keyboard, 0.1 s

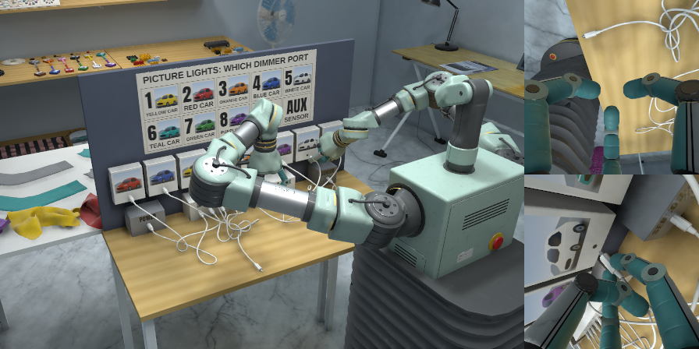R 188 792 1621, -43 70 58, 21 70 -68, 19, tips 0 29 102, 7 3 147, -16 6 151. L 8 725 1230, 0 100 -1, -72 0 69, 28, tips 0 22 132, 19 -11 132, -18 -11 132. Base. Camera 924, 0 47 88, 100 0 0

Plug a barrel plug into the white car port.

R> a1 w2 i1 x15
